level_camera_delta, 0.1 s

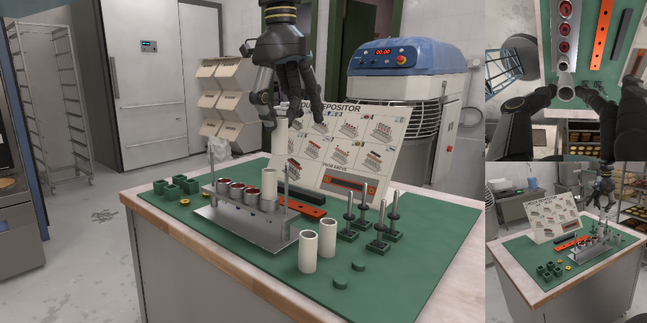R 75 93 620, 1 100 0, 72 -1 69, 28, tips 0 -27 175, 30 108 170, 0 24 178, -30 95 176. Camera 1277, -1 28 96, 100 2 0

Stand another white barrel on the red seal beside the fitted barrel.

R460522533500500500485t500514496i500501499m500479493r500500500
